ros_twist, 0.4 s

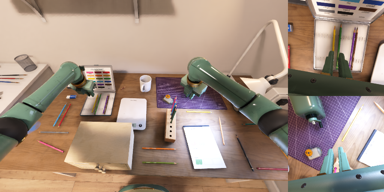R 549 -248 141, 13 -16 -98, -77 -64 0, 12. L 593 316 102, 20 -3 -98, -13 -99 0, 12. Base. Head 0 50. Camera 141 0 626, 64 0 -77, 0 -100 0

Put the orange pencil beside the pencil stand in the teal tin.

right_twist: {linear: {x: 0.000, y: 0.000, z: 0.000}, angular: {x: 0.00, y: 0.00, z: 0.00}}
right_gripper: {position: 0.012}
left_twist: {linear: {x: 0.000, y: 0.000, z: 0.000}, angular: {x: 0.00, y: 0.00, z: 0.00}}
left_gripper: {position: 0.012}
cmd_vel: {linear: {x: -0.019, y: 0.032}, angular: {z: -0.406}}
head: {pan: 0.00, tilt: 0.00}
